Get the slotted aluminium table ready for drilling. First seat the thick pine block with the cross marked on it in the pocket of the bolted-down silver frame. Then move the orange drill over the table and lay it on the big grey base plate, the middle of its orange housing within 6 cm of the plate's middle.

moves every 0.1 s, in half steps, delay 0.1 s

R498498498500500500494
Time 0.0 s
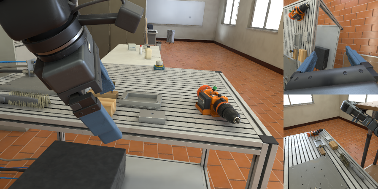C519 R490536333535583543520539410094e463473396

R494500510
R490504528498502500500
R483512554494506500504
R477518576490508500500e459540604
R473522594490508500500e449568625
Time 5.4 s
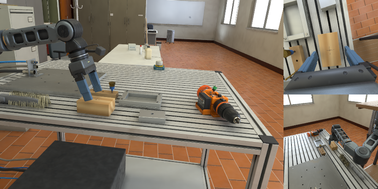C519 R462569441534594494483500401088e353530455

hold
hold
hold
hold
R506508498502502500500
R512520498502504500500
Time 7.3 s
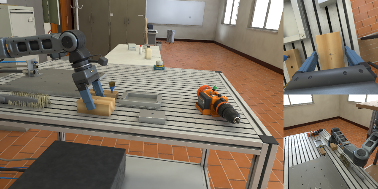C519 R465578441533594494480500402088e356535455

hold
R500498500500500500460
R500498500500500500460
R500498498500500500460
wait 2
R500496498500500500460
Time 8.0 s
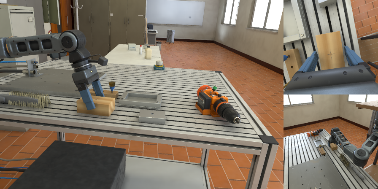C519 R465578441533594493480500402082e356535455

R500496498500500500460
R500496498500500500490
R504486498500500500490
R508466500500500500490
R526448506
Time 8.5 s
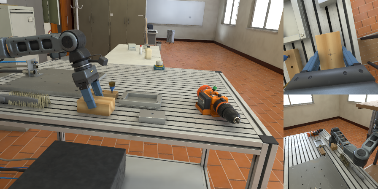C519 R465577441533594493480500402070e356534455

R556442515e558470517
R580454525500498500500
R594476535500496500500
R595492545502494498500
R589498559
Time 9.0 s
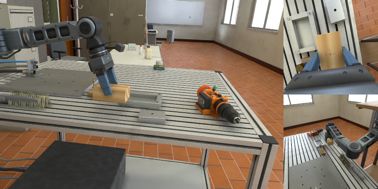C519 R483567448533594493482499402070e377526459

R577500569500496498500
R565500575500496500500
R549502565
R535506546
R520506526
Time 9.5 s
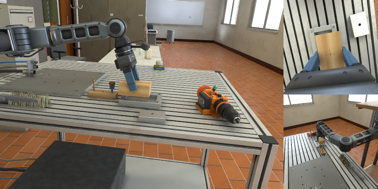C519 R501568465533594494485499401070e393525458

R506502510
hold
hold
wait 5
R500496498
R504498498
